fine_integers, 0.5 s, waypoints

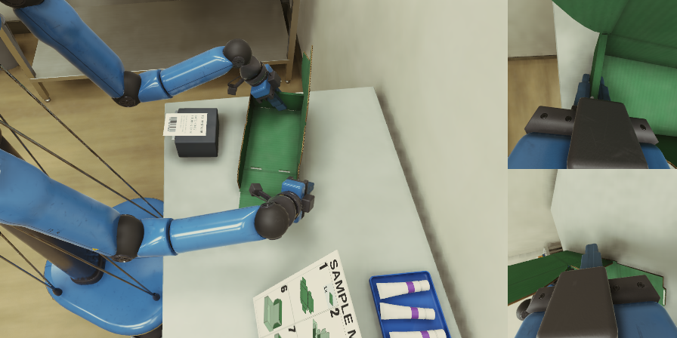R 666 -83 926, 51 64 -57, -12 -61 -78, 0. L 638 215 904, 56 -11 -82, -21 -98 -2, 13. Base. Camera 482 -560 1827, 5 51 -86, 100 -9 0
66586,-8294,92605,-21945,4272,-5422,0,63805,21536,90443,29367,-3264,9130,1323,0,0,0

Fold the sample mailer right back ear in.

62575,-7269,92463,-21933,4682,-5579,0,63861,21568,90320,29401,-3283,9317,635,-6,0,0
